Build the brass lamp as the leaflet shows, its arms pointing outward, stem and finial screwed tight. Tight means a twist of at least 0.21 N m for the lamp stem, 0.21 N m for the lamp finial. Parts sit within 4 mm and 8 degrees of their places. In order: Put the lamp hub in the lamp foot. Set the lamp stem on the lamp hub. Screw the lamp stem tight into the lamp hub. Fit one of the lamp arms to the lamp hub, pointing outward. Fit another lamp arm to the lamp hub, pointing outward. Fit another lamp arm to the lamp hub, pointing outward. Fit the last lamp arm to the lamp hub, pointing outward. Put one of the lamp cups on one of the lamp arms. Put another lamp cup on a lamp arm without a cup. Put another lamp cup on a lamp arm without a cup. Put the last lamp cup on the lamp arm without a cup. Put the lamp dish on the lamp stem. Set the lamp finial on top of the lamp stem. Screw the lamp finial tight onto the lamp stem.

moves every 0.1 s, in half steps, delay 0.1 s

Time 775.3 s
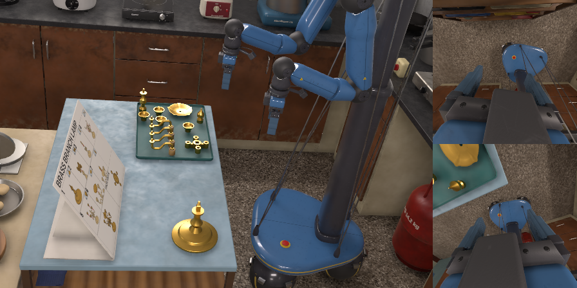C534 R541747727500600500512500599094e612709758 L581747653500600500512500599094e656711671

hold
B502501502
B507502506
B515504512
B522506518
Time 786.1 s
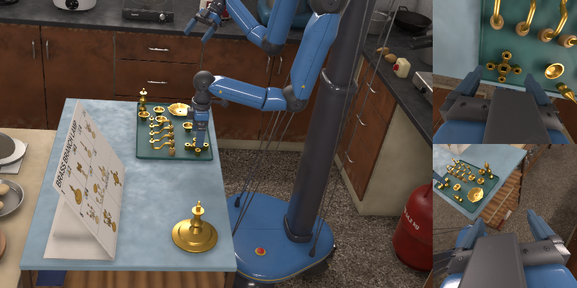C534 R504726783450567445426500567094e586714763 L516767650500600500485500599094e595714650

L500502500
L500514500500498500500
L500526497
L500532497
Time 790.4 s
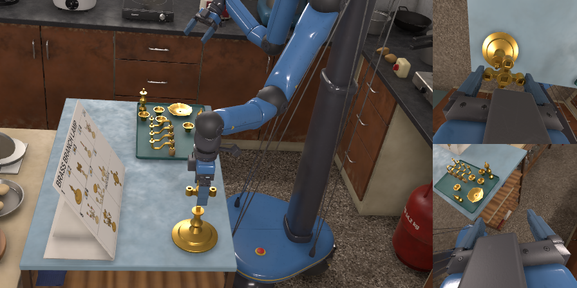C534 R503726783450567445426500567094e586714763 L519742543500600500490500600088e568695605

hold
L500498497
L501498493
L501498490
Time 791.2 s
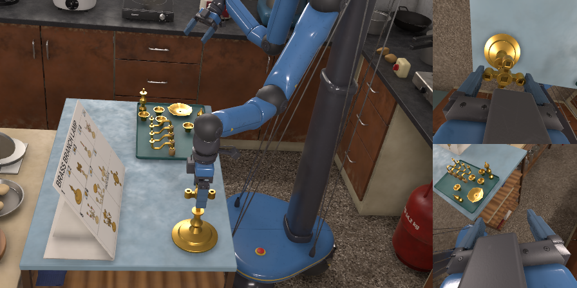C534 R503726783450567445426500567094e586714763 L518742540500600500490500600088e567693603

L499498492
L499500492499498502500
L500502494
L500506497
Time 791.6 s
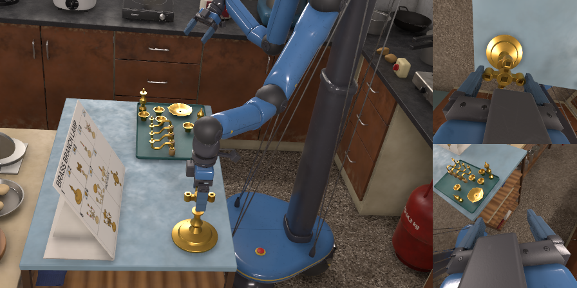C534 R503726783450567445426500567094e586714763 L518743538500600500490500599088e567692602

L500506500
L502506501
L502508501
L502508501
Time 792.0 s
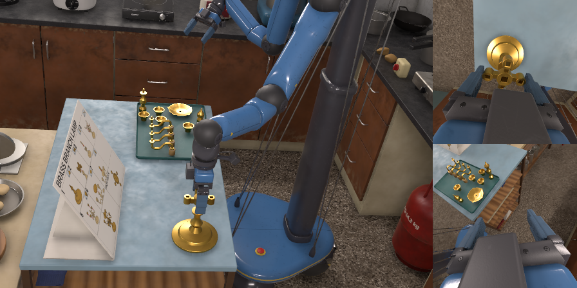C534 R503726783450567445426500567094e586714763 L518745538500600500490500599088e567692601

L500506500
L500506500
L500506500
L502508501
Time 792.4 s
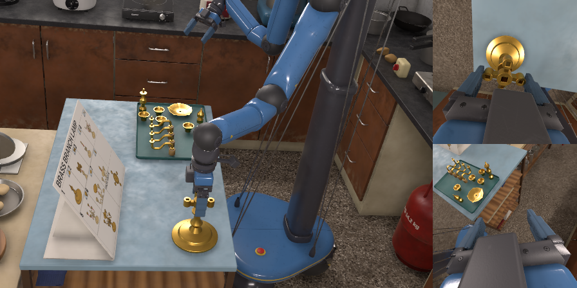C534 R503726783450567445426500567094e586714763 L518748538500600500490500599088e567692601

L502514501
L500512500
L500508500
L499504502
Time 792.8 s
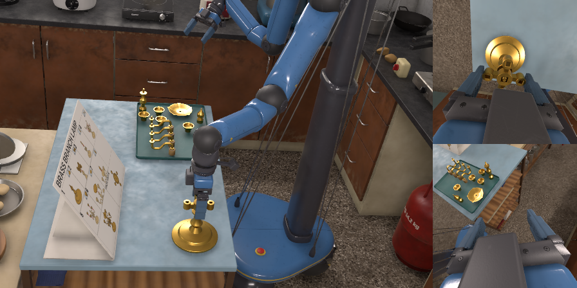C534 R503726783450567445426500567094e586714763 L518750538500600500490500599088e567692602

L500504500500500500500
L500506500
L500508500
hold
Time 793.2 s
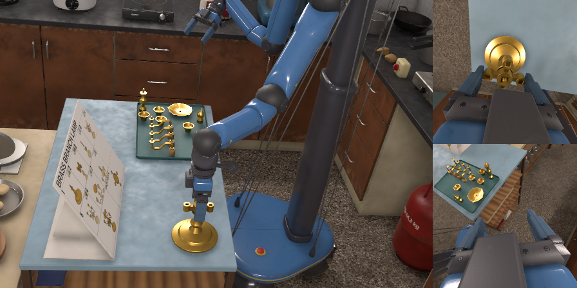C534 R504726783450567445426500567094e586714763 L518752538500600500490500599088e567692601

L500504500500500500514
hold
hold
hold
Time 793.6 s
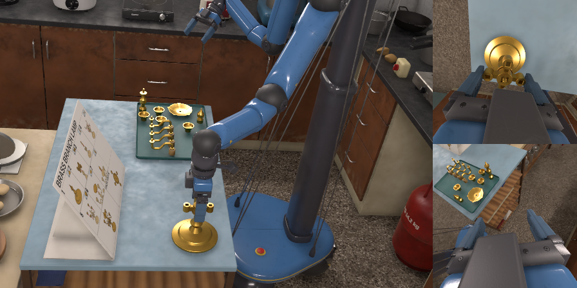C534 R504726783450567445426500567094e586714763 L518752538500600500490500599088e567691601

hold
hold
L502500501
hold
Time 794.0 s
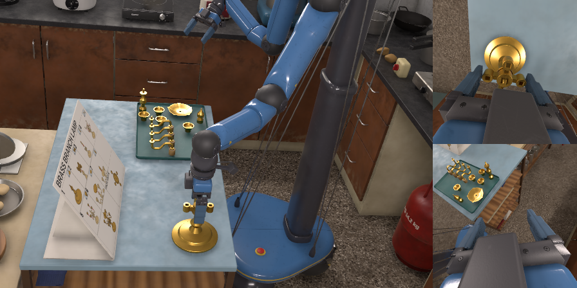C534 R503726783450567445426500567094e586714763 L518753538500600500490500599094e567691601

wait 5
L502500501
hold
hold
hold
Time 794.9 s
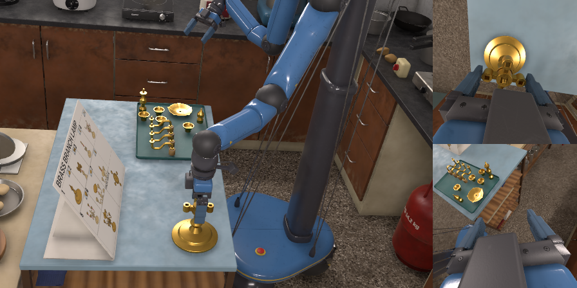C534 R504726783450567445426500567094e586714763 L518753538500600500490500599094e567692601

L499474502
L496448507499500502500
L487442534
L479450564499502502500
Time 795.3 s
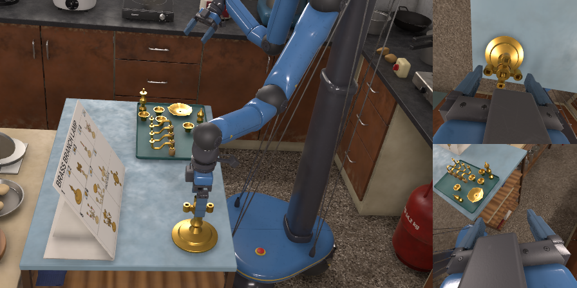C534 R503726783450567445426500567094e586714763 L518746539499600500489500599094e567692602

L470466587497502503500
L461480604496500505492
L459486610496500505500
L460486611498500506500
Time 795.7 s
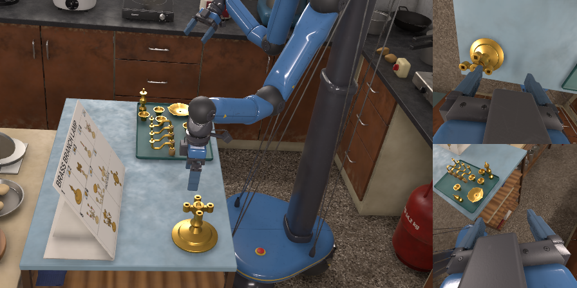C534 R504726783450567445426500567094e586714763 L510739559496600497490503599094e568699613

L460486611498500506500
L460486611499500507500
L459486610499500507492
L459488610501502508500
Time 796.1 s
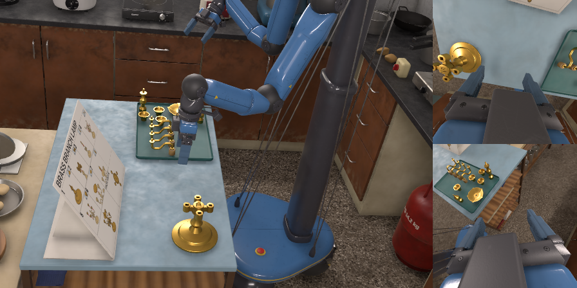C534 R504726783450567445426500567094e586714763 L502736583491599494490505599079e569705626

L459486610501502508492
L459486612501500508500
L459486612503500508492
L459486610505500507500
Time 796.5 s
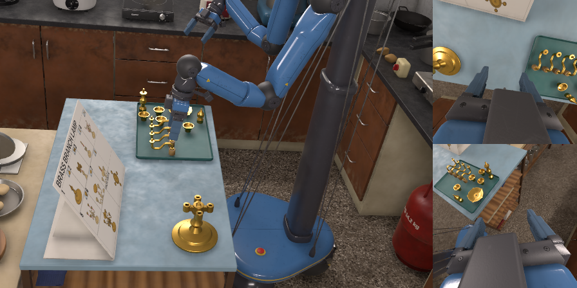C534 R504726783450567445426500567094e586714763 L493733608485599494490505599063e570707636

L459486610505502507493
L460486611505502507500
L462486609505500504500
L462486609506500500500
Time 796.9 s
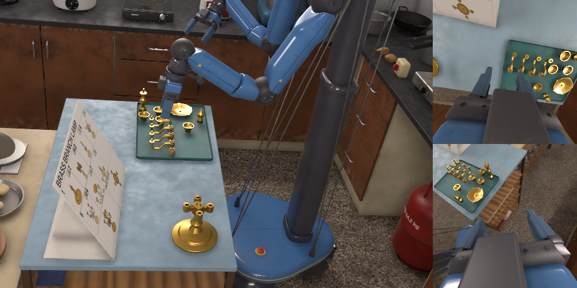C534 R504726783450567445426500567094e586714763 L484730632481598497490501600055e567707643

L462486612507500498500
L462486612507500498500
L462484609505502497500
L462484609504502495500
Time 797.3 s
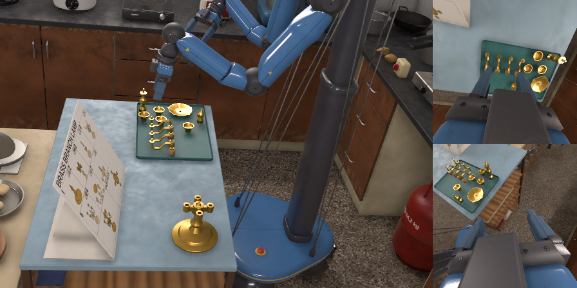C534 R503726783450567445426500567094e586714763 L475727657483598501490498599055e559703651

L463486611502500494500
L464486609504500493500
L464484609502502491500
L466484608501502490500
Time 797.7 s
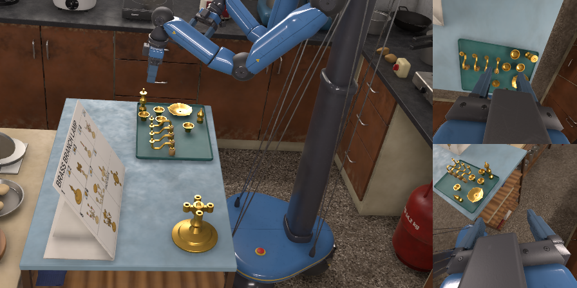C534 R504726783450567445426500567094e586714763 L467724681488599502491497599055e548695661

L467486603499500489500
L470486593498500487500
L476488574496500489500
L484492552498500493500
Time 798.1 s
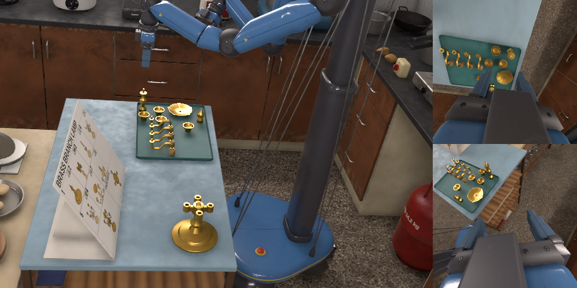C534 R503726783450567445426500567094e586714763 L460721703498600500491500600055e536680674

L492494528
hold
hold
hold
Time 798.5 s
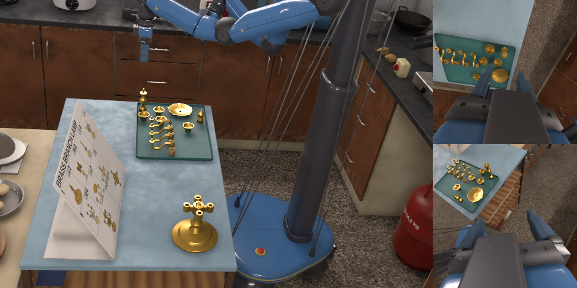C534 R504726783450567445426500567094e586714763 L459720709500600500491500600055e532672679

hold
hold
R500504500 L500504500
R500514500e500514500 L500514500e500512500
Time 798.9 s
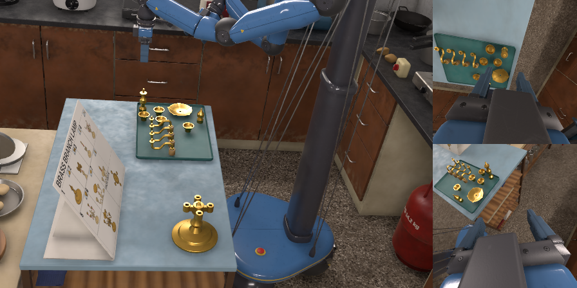C534 R503726783450567445426500567094e586714763 L459720709499600500491500600055e532672679

R501526498e499530502 L500528500e498528499
R500538500e500540500 L500540500e500540500
R500550500e501542498 L500548500e500542500
R500550500e501542498 L500548500e500542500
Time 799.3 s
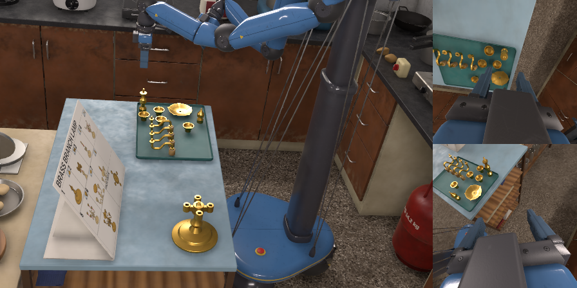C534 R504733783450567445426500567094e587720763 L459728708499600500491500600055e532678679

R500546500e501542498 L500546500e500542500
R500540500e500540500 L501540498e500540500
R502536501e500540500 L501538498e500540500
R502538501e500540500 L500538500e500540500
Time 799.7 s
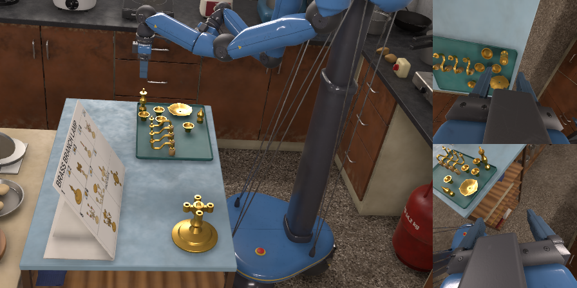C534 R503744783450567445426500567094e587729762 L459738708500600500491500600055e532687679

R500540500e500540500 L500538500e500540500
R500536500e500540500 L500536500e500538500
R500536500e500540500 L500538500e500538500
R500532500e499540502 L500532500e500538500
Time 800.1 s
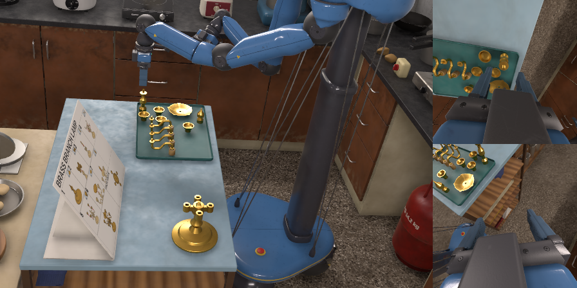C534 R504752783450567445426500567094e587738762 L458747708500600500491500600055e532696679

R500522500e497534503 L500520500e499532502
hold
R501500498
hold
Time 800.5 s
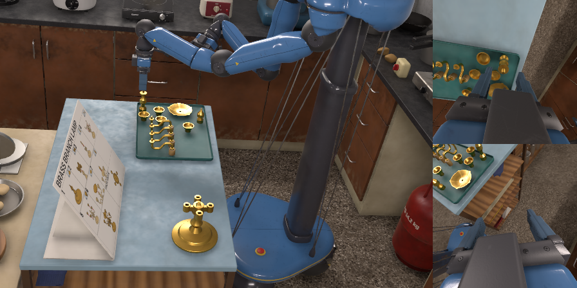C534 R503756784450567445426500567094e586745763 L458750709500600500491500600055e532702679

L503502500
hold
L501506498
L503522497
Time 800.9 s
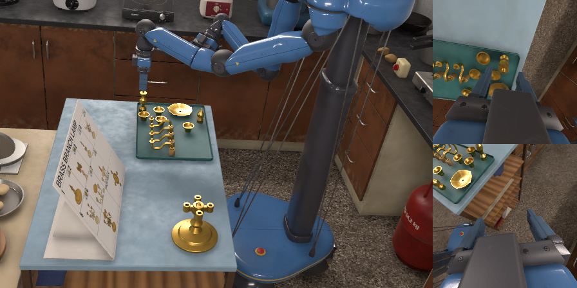C534 R504756783450567445426500567094e586744763 L459750708499600500491500600055e532702679

L505538497
L505544497501500498500
L504546498
L501546498
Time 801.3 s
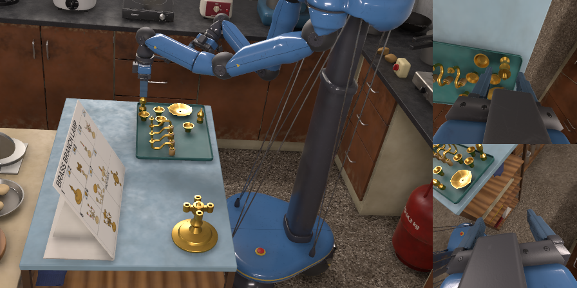C534 R504756783450567445426500567094e586744763 L459759708500600500491500600055e533704678

L500544500500500500492
L500540500
L500532500
L500516500
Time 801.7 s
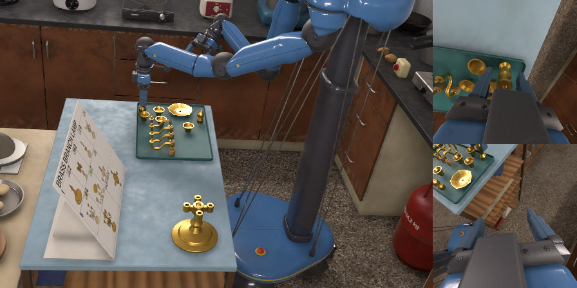C534 R504756783450567445426500567094e586744763 L460768708501600500491500600055e533704678

hold
L502498501500500500492
hold
L500500500500500500492
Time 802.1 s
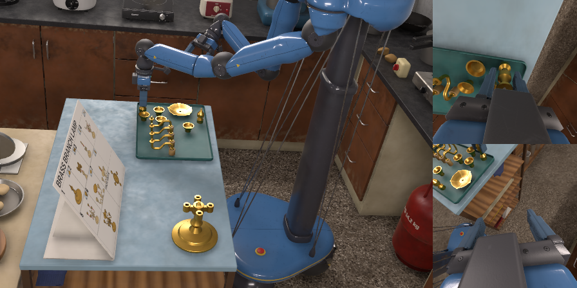C534 R504756783450567445426500567094e586744763 L460769708500600500491500600039e533704678

hold
L501500498500500500492
hold
L500500500500500500492
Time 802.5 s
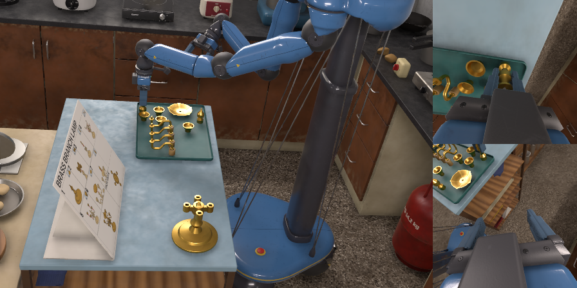C534 R504756783450567445426500567094e586744763 L460769708500600500491500600028e533704678

hold
hold
R500498500 L500498500
R500492500e500492500 L500492500e503496500
R500480500e500480500 L500478500e502482501
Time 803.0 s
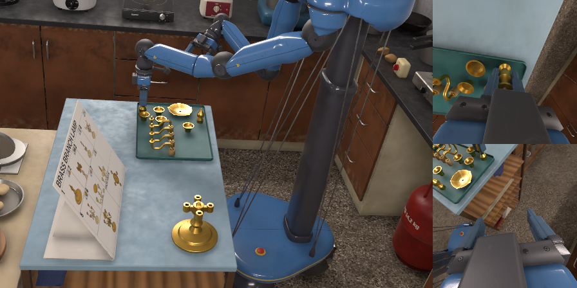C534 R504756783450567445426500567094e586744763 L460769708500600500491500600028e533704678

R500466500e500466500 L500464500e500468500
R503456500e499460502 L503450500e500462500
R503448500e497458503 L503442500e503460500
R503448500e499458502 L500446500e500460500
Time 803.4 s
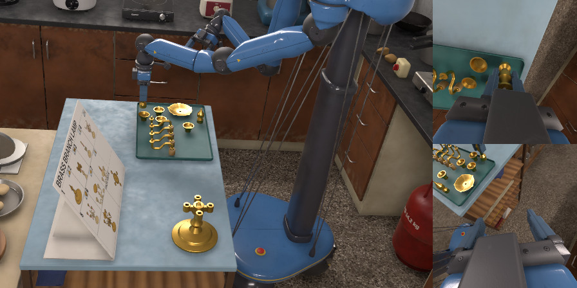C534 R503749783450567445426500567094e586738763 L459762708500600500491500600028e533698678

R500456500e499460502 L500454500e500458500
R500460500e500460500 L500458500e500460500
R500462500e501460498 L500462500e500460500
R500462500e501460498 L500460500e500460500
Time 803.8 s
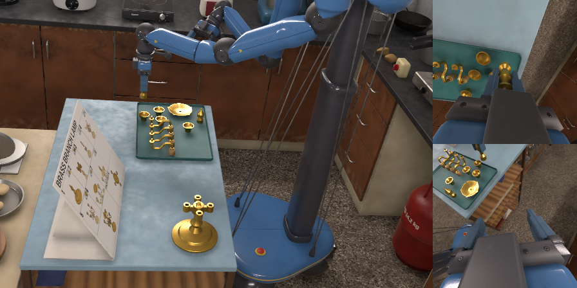C534 R503739783450567445426500567094e586729763 L460752708500600500491500600028e533689678

R501460498e500460500 L500456500e500460500
R503458500e500460500 L500456500e500460500
R503460500e500460500 L501458498e500460500
R500462500e501460498 L503460500e500460500
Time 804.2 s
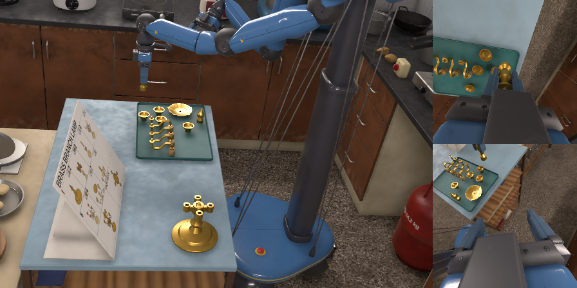C534 R504730783450567445426500567094e586720763 L459743708500600500491500600028e533680678

R500460500e500460500 L502458501e502460501
R500460500e500460500 L500458500e500460500
R500460500e500460500 L500456500e500460500
R501464498e501460498 L501462498e500460500
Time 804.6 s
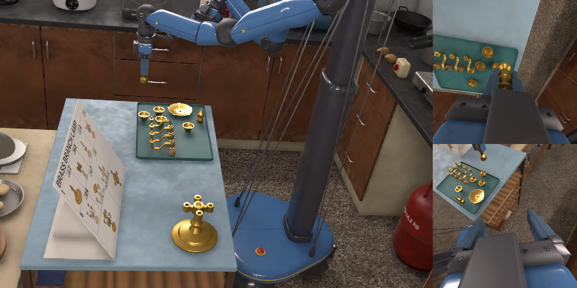C534 R503721783450567445426500567094e586711763 L459735708500600500491500600028e533671678

R503472500e504460495 L502472501e500460500
R503486500e503476497 L500484500e500474500
hold
hold
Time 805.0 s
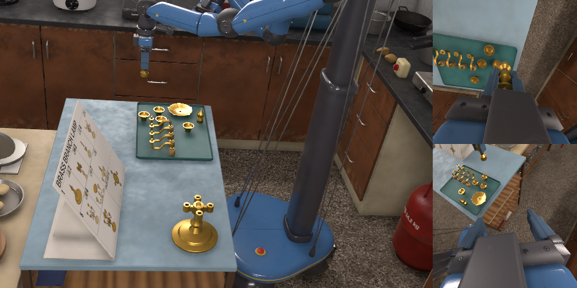C534 R504716783450567445426500567094e586704763 L459729708500600500491500600028e533663678

L500496500
hold
hold
L507496482500490500500
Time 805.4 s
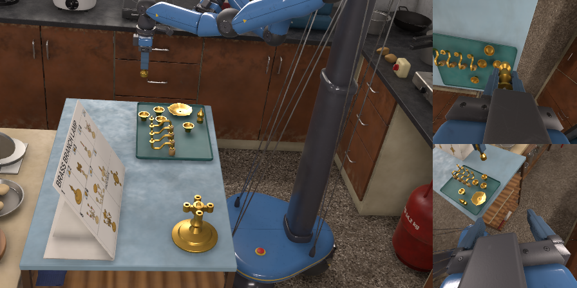C534 R503716783450567445426500567094e586704763 L459729708500600500491500600028e533664678

L518496455500474500500
L528498424500458500500
L536496402500448500500
L540496389500440500500
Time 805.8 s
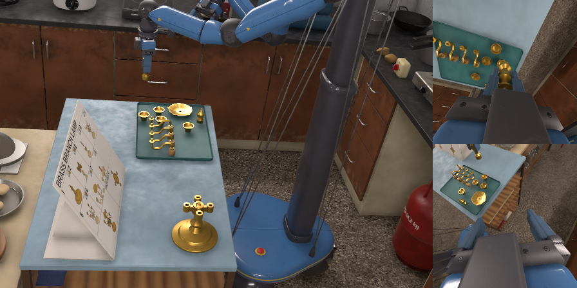C534 R503716784450567445426500567094e586704763 L463729699500600500473500596028e538673672

L540498386500438500500
L538498388499438502500
L538496391500438503500
L540498389502436504500
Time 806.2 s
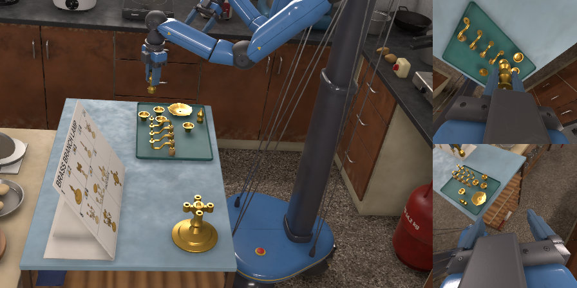C534 R504716783450567445426500567094e586704763 L471728674499600501433499574028e549685660

L538498388502438504500
L540496386500438503500
L540496386500438503500
L538498388500438503500
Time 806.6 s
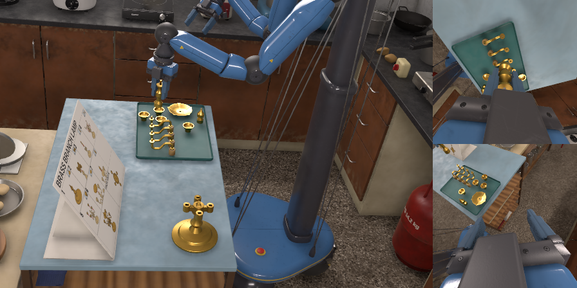C534 R504716783450567445426500567094e586704763 L480728649495600501406495534028e559693649

L538498388502438504500
L538496388502438504500
L538496388500438503500
L538496388500438503500
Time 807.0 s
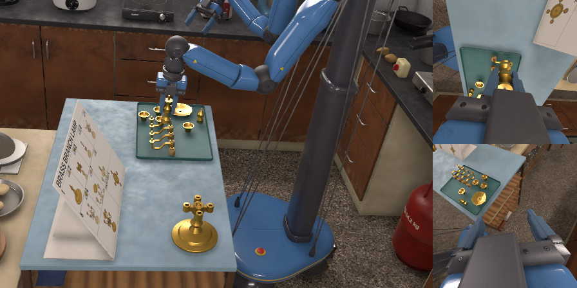C534 R504716783450567445426500567094e586704763 L488728624492600500401492487028e566696641

L538496388500440503500
L540496389502440501500
L541496388504438498500
L540496389504438498500
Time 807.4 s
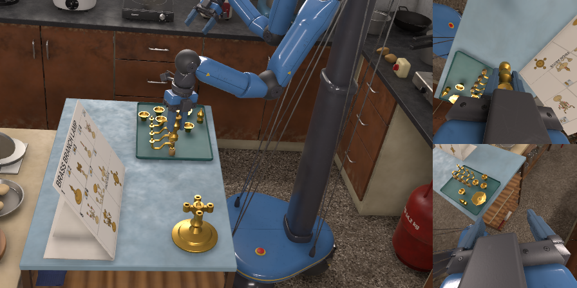C534 R504716783450567445426500567094e586704763 L497728600492600497418491443028e570696633

L540496389503438497500
L540496389503438497500
L540494389503438497500
L540496389504440495500
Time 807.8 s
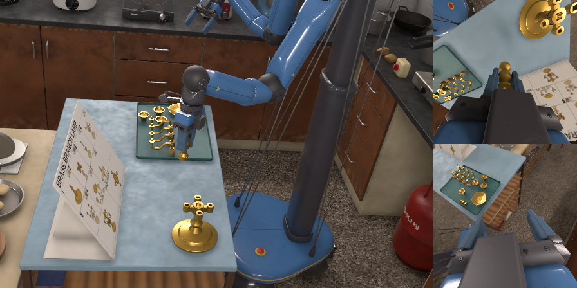C534 R504716783450567445426500567094e586704763 L506728575495600498454496411028e569693623

L540496389504440498500
L540498392501440498500
L538500398501442498500
L528510421501456498500
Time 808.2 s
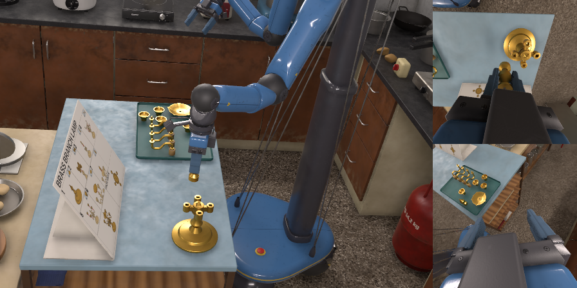C534 R504716783450567445426500567094e586704763 L514728550498600499499499400028e567686609

L518522452500472500500
L508520478500486500500
L501506493
hold
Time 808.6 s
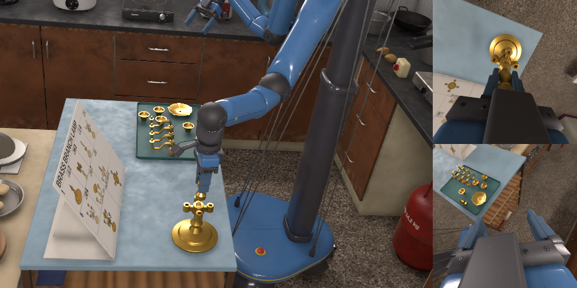C534 R504716783450567445426500567094e586704763 L519732538499600500524501403028e567681601

hold
L500498503
hold
hold
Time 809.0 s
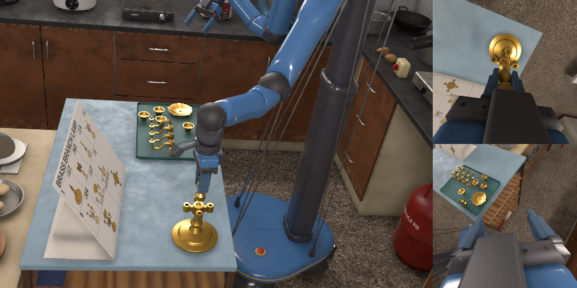C534 R504716783450567445426500567094e586704763 L519732538499600500523500403028e567681601

L499500502
L499504502498500499500
L499506502
L500508503
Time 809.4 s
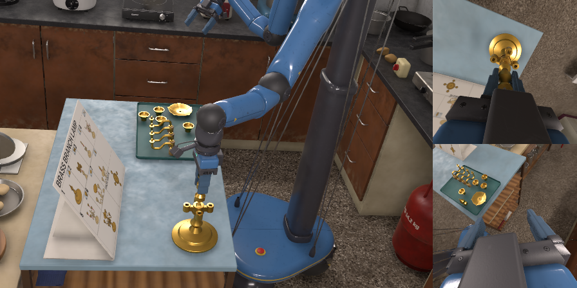C534 R504716783450567445426500567094e586704763 L519733538499600500523500403028e567681601

L502508501
L500506500
L500506500
L500506500
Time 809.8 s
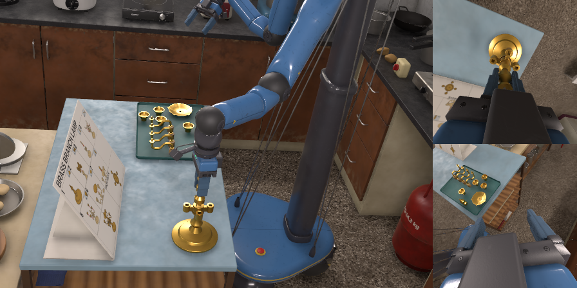C534 R504716783450567445426500567094e586704763 L519735538499600500523500403028e567682602

L502506501
L502506501
L500506500
L502504501
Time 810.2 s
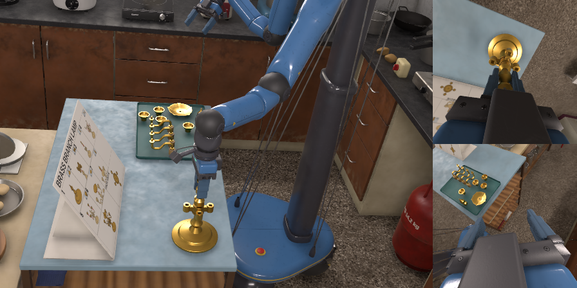C534 R504716783450567445426500567094e586704763 L518738538499600499523499403028e567682602

L502504501
hold
hold
L502506501500526500500
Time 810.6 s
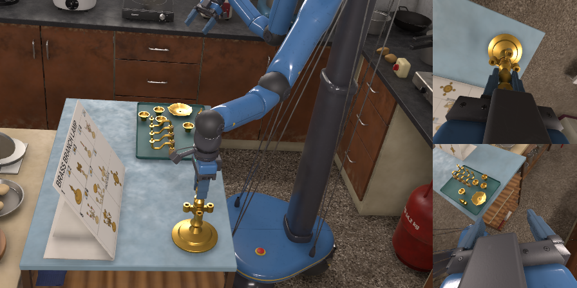C534 R504716783450567445426500567094e586704763 L518738538499600500523500403028e567681601

L502506501500556500500
L502506501500580500500
L502506501498596499500
L502504501498602499500
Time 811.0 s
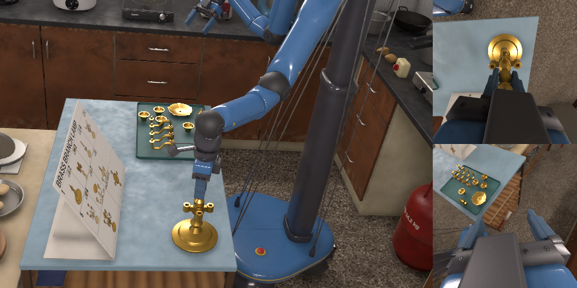C534 R504716783450567445426500567094e586704763 L518738538499600500477500403028e567681601

L502504501497604500500
L502504501497604500500
L502504501497604500500
L500504500497604500500
